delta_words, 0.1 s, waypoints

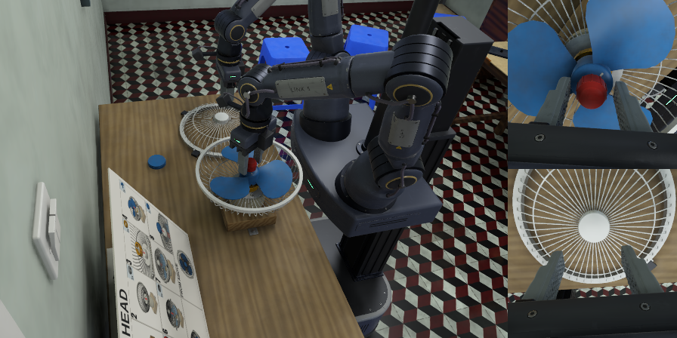R -17 746 1061, 0 100 -1, -27 0 96, 59. L 53 707 742, 0 100 1, 63 -1 77, 45. Base. Camera 1678, 6 70 71, 100 -9 0

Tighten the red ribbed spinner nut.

R right 0 L down 1 cw 1 B500500500
